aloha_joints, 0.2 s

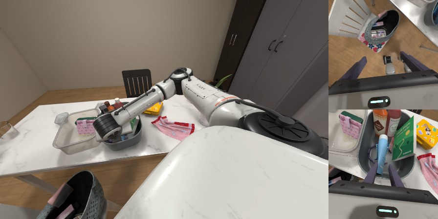R joints 85 40 -102 113 48 -88 110, 520 -222 847, 48 -28 -83, -51 -86 0, 40. L joints 127 39 -110 105 -62 88 -120, 420 170 1043, 0 0 -100, 0 -100 0, 128. Torso joints 332. Camera 121 -69 1312, 46 -62 -63, -80 -59 0
[2.220, 0.681, -1.922, 1.830, -1.075, 1.530, -2.090, 1.00, 1.484, 0.697, -1.782, 1.973, 0.833, -1.532, 1.912, 0.31, 0.332]

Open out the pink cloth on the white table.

[2.222, 0.680, -1.920, 1.828, -1.073, 1.533, -2.091, 1.00, 1.571, 0.723, -1.733, 2.042, 0.963, -1.633, 1.942, 0.53, 0.330]
